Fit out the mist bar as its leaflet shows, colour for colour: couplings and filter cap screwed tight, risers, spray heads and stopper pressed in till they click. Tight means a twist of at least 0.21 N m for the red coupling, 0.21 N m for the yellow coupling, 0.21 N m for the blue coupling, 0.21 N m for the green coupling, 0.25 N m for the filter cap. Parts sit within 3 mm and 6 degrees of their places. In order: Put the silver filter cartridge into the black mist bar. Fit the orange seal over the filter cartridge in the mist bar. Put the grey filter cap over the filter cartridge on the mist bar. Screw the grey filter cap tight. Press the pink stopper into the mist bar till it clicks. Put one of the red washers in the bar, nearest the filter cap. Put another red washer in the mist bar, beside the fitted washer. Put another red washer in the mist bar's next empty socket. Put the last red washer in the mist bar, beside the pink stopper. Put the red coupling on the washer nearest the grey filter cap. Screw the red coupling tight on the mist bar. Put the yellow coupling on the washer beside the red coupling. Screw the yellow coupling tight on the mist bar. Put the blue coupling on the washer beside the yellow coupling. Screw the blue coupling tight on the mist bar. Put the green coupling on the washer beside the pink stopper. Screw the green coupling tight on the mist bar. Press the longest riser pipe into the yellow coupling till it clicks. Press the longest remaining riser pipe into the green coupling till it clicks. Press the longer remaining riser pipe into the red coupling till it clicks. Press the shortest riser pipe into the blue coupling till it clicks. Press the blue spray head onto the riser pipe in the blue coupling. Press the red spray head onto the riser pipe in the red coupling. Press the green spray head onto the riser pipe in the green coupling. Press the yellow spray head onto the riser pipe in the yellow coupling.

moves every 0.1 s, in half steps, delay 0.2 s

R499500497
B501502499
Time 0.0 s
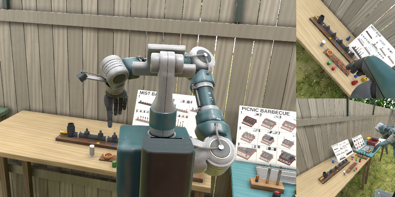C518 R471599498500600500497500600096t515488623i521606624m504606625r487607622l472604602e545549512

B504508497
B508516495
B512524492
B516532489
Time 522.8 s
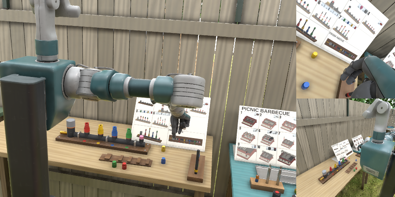C518 R540641566500600500538500592038t515520624i524573625m506573625r490540566l479539559e531562468

R561490446500484500500e481486470
R554492451500486500500
R542502461500488500500
R532512471500492500500
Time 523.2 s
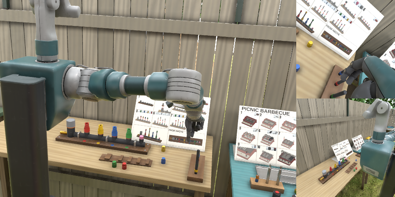C518 R554639554500600500527500596038t515520624i524573625m506573625r490540566l479539559e526557460

R522520482
R515524488
R509522491
R504514496
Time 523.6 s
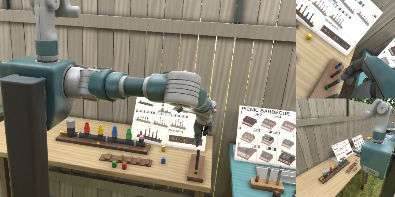C518 R561642549500600500523500597038t515520624i524573625m506573625r490540566l479539559e525558458

hold
hold
hold
hold
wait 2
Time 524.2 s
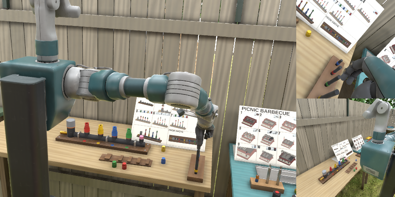C518 R563645548500600500523500597038t515520624i524573625m506573625r490540566l479539559e526559458

hold
Ri500502501m500499500
Rt500493501i498510502m499491496
Rt500481502i495521502m499478480
Rt501472500i494525499m499472461
Rt501475497i494522496m500480456
Ri498513497m500494473
Rt500493498i497506498m501500488
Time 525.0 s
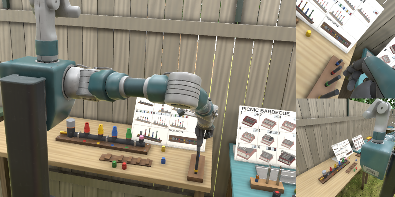C518 R562645548500600500523500597054t515503626i520593627m505551605r490540566l479539559e526559458

Rm501500495
hold
Rm500499498
hold
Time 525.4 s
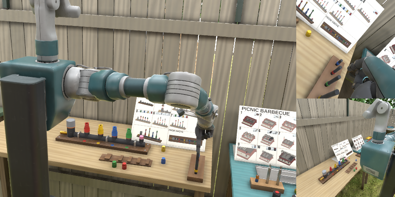C518 R563645548500600500523500597072t515488623i516605624m506544576r490540566l479539559e526559458

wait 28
R496502503t500505501i500496501
R496504503t500512502i500488502
R497508501t500517501i500483501
R497512501t500514501i500486501
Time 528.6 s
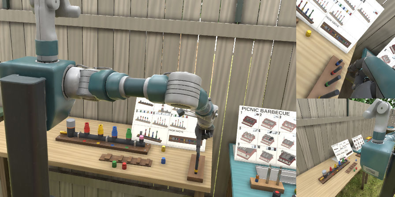C518 R562645548500600500523500597068t515490623i515603624m506544574r490540566l479539559e526559459

R497516501t500511500i500489500
R497516501t500512500i500488500
R497516501t500513500i500489500
R497518501t500511500i500488500
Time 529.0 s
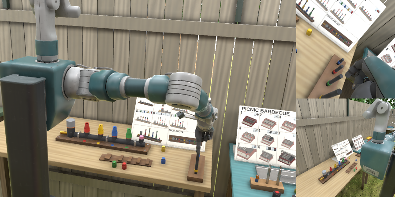C518 R563648548500600500523500597042t515507625i515585626m506544574r490540566l479539559e526560460

R497518501t500509500i500488500
R497518501t500509500i500488500
R496516500t500509500i500494500
R497514501t500500499
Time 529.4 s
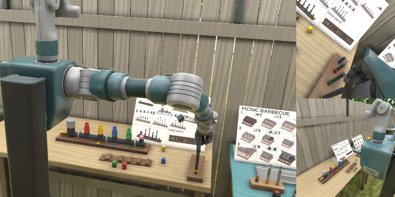C518 R563652548500600500523500597021t515520625i515571626m506543574r490540566l479539559e527561461

R496508503t500508498i501489497m500500499r500500499l500500499
R496506500t500502500i500498500m501500500r499500500l500500501
R496502500t500506499i500494498m500500499l501500500
Rt501516496i502486495m500500498r500501498l501500499
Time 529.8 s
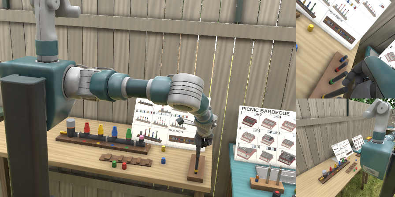C518 R563655548500600500523500597010t515527624i516562625m506543574r490540566l478539559e528561463

Rt500499500i500502500m500500501r501500500l500499500
Rt501506499i501495499m500500499r500500499l500500499
Rt500495502i499509503m500500502r500500501l500500501
Rt500499501i499503502
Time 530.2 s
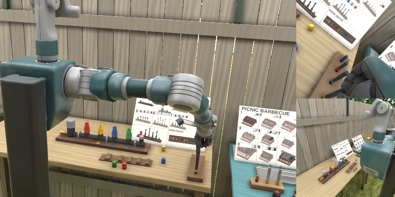C518 R563655548500600500523500597003t515533623i516558624m506543573r490540565l479539559e528562463

Rt500503500i500499500m500500501
Rt502518494i503482493m500500497r500500498l500500498
Rt503529488i505472487r500500497
Rt500502500i500499500m500500501r500500501l500500501
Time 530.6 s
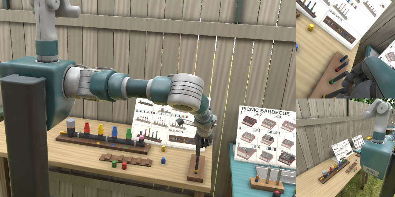C518 R563655548500600500523500597003t516533624i516560625m506543574r490540566l479539559e528562463

Rt501512496i501490496m500500499r500501500l501500500
Rt502522491i503479491m500500497r500501498l500501498
Rt504527488i505475488m500500497r500500497l501500497
Ri504475488m500500497r500500497l501500498
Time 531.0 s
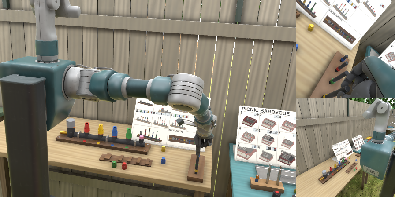C518 R563655548500600500523500597000t515536623i516557624m506543572r490541565l479539559e528562463

Rt504527488i503475487m500500497r500500497l501501498
Ri505475488l500500498
Rm500500497r500500497l500500498
Rt505527488m500500497r500501497l500500498
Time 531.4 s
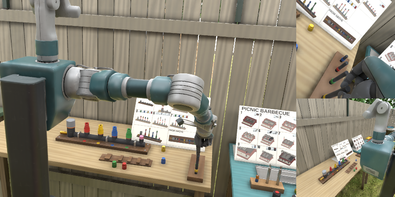C518 R563655548500600500523500597000t515537623i517556624m507544568r490541561l479540555e528562463

hold
R496492500m500500497r500501498l500501498
R496486500
R496478500m500501498r499501498
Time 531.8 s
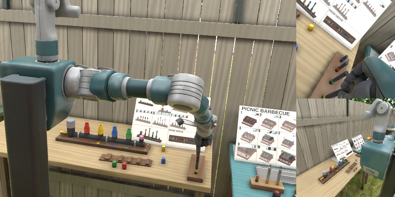C518 R563655548500600500523500597000t514537623i516557624m507544565r490542558l479540553e528562463

R496470500
R496458500
R496452500500498500500
R491448504
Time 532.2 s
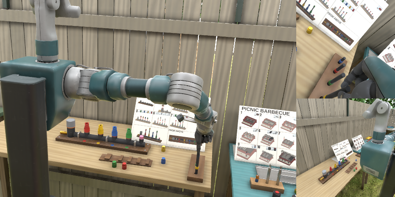C518 R563650548500600500523500597000t514537623i516557624m507545563r490542556l478541551e527560461

R481448511
R466456519
R452466529
R435476539
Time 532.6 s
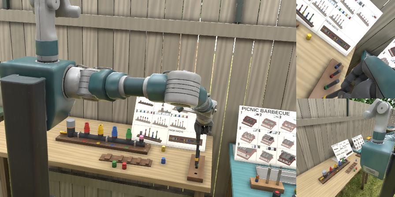C518 R561640549500600500522500598000t514537623i516557624m507545563r490542556l478541551e525558458

R426484545e509498513
R420488547e512506517
R420488547t506527488r500501500l500501499e514510521
R420490547e516514526
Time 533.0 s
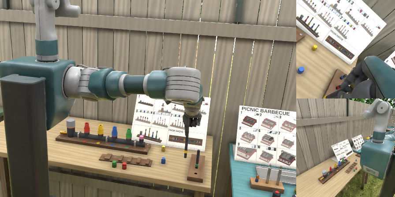C518 R547635557500600500522500598000t514537623i516557624m507545563r490542556l478541551e525555459

R419488549e519520530
R420490547
R422488548
R422490548
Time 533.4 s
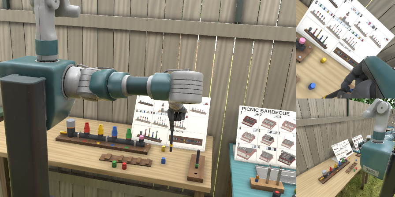C518 R531633567500600500522500598000t515537623i516557624m507545563r490543556l478542551e529558464

R419490549
R419488549
R419490549
R420488547
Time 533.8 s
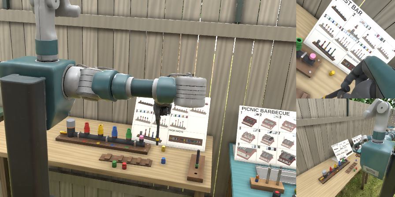C518 R516631577500600500522500598000t516537623i516557624m507545563r490543556l478542551e534564474

R420488547
R422486548
R421488545
R421488545
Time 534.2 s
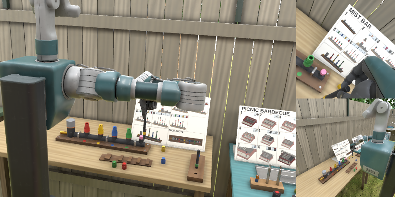C518 R500629588500600500522500598000t516537623i516557624m507545563r490543556l478542551e538572491

R419488544e491530598
R421488545e485524600
R422488544
R421488545
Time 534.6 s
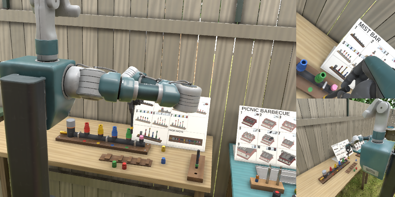C518 R484626598500600500522500598000t516537623i516557624m507545563r490543556l478542551e537580511

R420486547
R418490546
R421490545
R427494542
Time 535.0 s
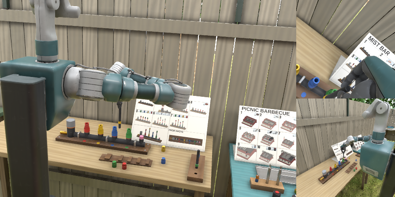C518 R468624608500600500522500598000t516537623i516557624m507545563r490543556l478542551e531585533

R436496537e455502567
R444502532
R450506528
R456512525
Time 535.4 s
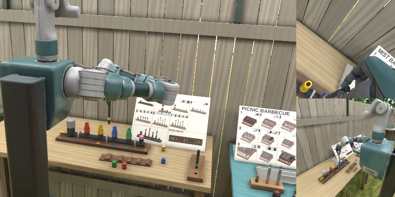C518 R454623616500600500522500598000t516537623i516557624m507545563r490543556l478542551e521587550

R462512521
R469510518
R476508512
R482506509
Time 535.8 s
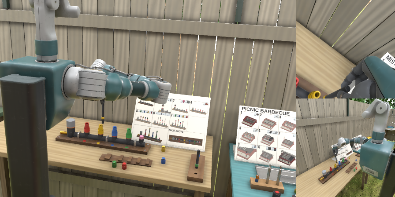C518 R445625622500600500522500598000t516537623i516557624m507545563r490543556l478542551e514589558

R487504504
hold
hold
hold
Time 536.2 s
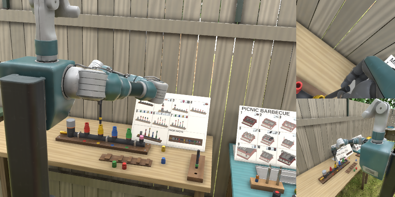C518 R442627624500600500522500598000t516537623i516557624m507545563r490543556l478542551e511590561

hold
hold
hold
R499498497
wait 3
R496500498
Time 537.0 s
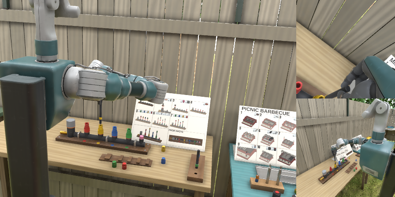C518 R443626624500600500522500598000t516537623i516557624m507545563r490543556l478542551e511590561

R496502498501500498500
R496504498503500499500
R496506498503500499500
R499506497503500499500
R497506496504500497500
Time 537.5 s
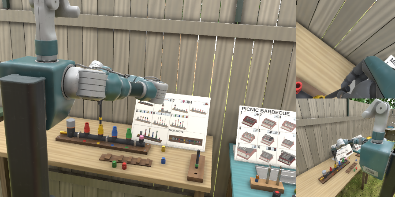C518 R443627624500600501522499598000t516537623i516557624m507545563r490543556l478542551e511591561

R496506498
R496504498503500499500
hold
hold
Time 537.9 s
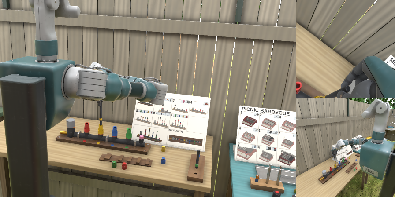C518 R443629624501600503522497598000t516537623i516557624m507545563r490543556l478542551e511591561

hold
R496500498
R496502500
R496504500
R496506498
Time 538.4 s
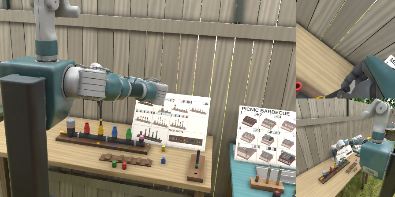C518 R443629624501600504522496597000t516537623i516557624m507545563r490543556l478542551e511592561

R498508499
R498510499
R498510499
R496508498
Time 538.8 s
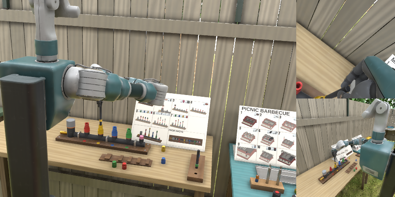C518 R443630624501600504522496597000t516537623i516557624m507545563r490543556l478542551e511592561

R496506498
R497506496
R499506497
R498504499
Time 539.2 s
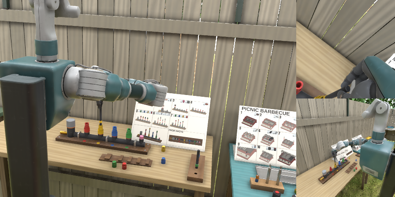C518 R442632624501600504522496597000t516537623i516557624m507545563r490543556l478542551e511593560

R496502498
hold
hold
hold
